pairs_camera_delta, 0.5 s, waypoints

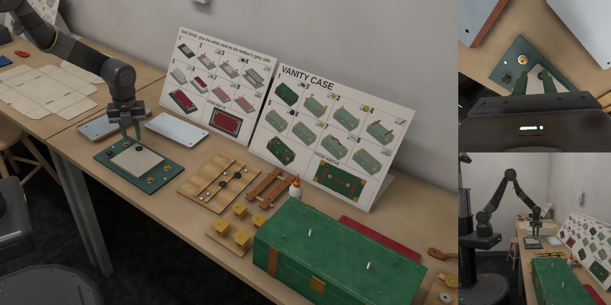R -312 -51 1279, 1 77 63, 99 -10 11, 30. Base. Camera 834, 0 -77 -64

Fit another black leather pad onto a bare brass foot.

position x=+22 y=+11 z=-12 rotation rx=-0.1 ry=-12.1 rz=-9.2
